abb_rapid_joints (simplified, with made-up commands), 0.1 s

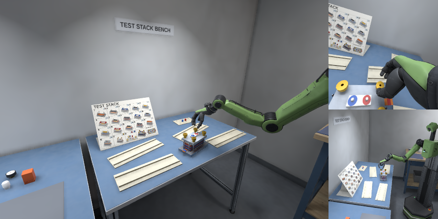R joints 27 17 85 -75 52, 641 -317 139, 23 20 -95, 66 -75 0, 36, tips 15 21 124, 24 72 125, 6 73 125, -10 41 65. Torso joints 790. Base. Camera 539 613 559, 31 -89 -32, -94 -33 1
MoveAbsJ [27.1,17.3,85.2,-75.4,52.1], v10, fine, tool0;
g_MoveTo 35.8;
Set_thumb [14.9,21.4,124.2];
Set_index [23.9,71.9,125.0];
Set_middle [6.4,72.5,125.2];
Set_ring [-9.9,40.7,65.4];
Set_torso [789.6];
Set_base [0.0,0.0,0.0];

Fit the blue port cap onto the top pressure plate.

MoveAbsJ [27.8,17.1,83.6,-74.6,51.8], v80, fine, tool0;
g_MoveTo 36.0;
Set_thumb [15.1,21.3,124.1];
Set_index [23.8,71.7,124.9];
Set_middle [6.4,72.4,125.2];
Set_ring [-9.9,40.5,64.9];
Set_base [13.2,-0.1,-1.1];
